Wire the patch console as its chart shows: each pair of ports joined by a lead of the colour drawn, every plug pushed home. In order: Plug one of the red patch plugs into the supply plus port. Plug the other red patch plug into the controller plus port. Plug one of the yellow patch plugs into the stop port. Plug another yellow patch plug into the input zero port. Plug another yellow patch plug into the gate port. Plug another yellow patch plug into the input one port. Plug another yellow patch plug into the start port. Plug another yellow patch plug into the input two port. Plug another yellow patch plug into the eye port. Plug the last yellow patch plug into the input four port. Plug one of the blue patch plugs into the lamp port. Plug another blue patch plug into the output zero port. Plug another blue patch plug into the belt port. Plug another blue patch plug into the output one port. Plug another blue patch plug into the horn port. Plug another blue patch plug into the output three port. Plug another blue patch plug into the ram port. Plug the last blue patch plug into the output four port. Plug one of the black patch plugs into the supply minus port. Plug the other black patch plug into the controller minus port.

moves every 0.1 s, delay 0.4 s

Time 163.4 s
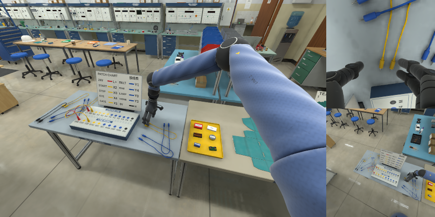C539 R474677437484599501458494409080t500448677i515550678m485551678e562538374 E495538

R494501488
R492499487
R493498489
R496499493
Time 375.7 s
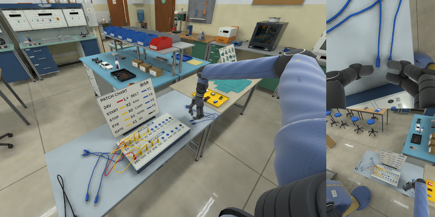C539 R559677444487598484537490407024t500475659i515521660m485522660e623547372 E477538

R499509499500500499500m500501500
R500514500i500501500
R500517500
R500516499
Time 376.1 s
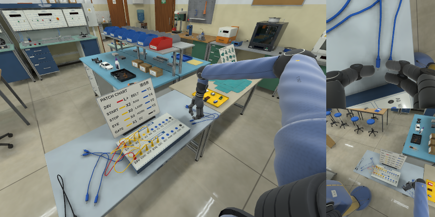C539 R558678444487598484537490407021t500476658i515520660m485520660e623548372 E477538

R499512498
R499508498
R499504498
hold
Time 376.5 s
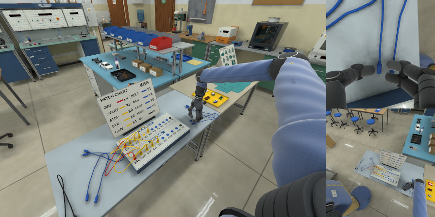C539 R559685444488598484537489408021t500477659i515521660m485521660e621551373 E477538

hold
hold
Rt500505500i500496500m500496500
hold
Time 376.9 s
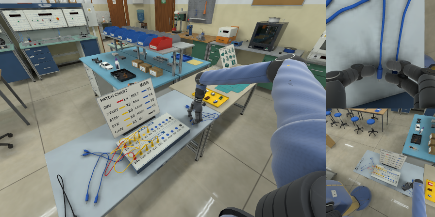C539 R558688444488598484537489408021t500477658i515521660m485521660e620553374 E477538

Ri500496500m500496500
Rt500503500i500496500m500496500
Rt500503500i500496500m500496500
Rt500503500i500496500m500496500
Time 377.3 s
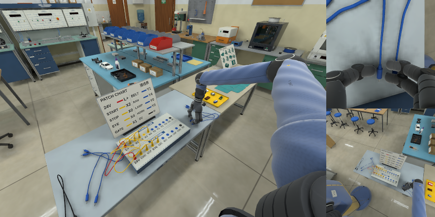C539 R558688444488598484537489408017t500480658i515519660m485519660e620553374 E477538

Rt500503501i500496501m500496501
Rt500499500i500496501m500501501
Ri500496500
Rt500502498i500499499m500498499
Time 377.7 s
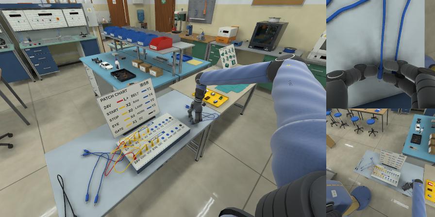C539 R558688444488598484537489408009t500483658i515515659m485515659e620553374 E477538

Rt500504498i500499499m500496499
R500499499
Rm500497499
Ri500498499
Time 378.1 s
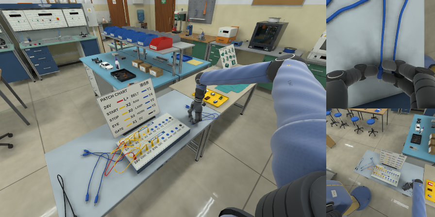C539 R558688444488598484536489407006t500484659i515511660m485514660e620553374 E477538

Rt500504498m500496498
hold
hold
Rt500505498i500497499m500495498
hold
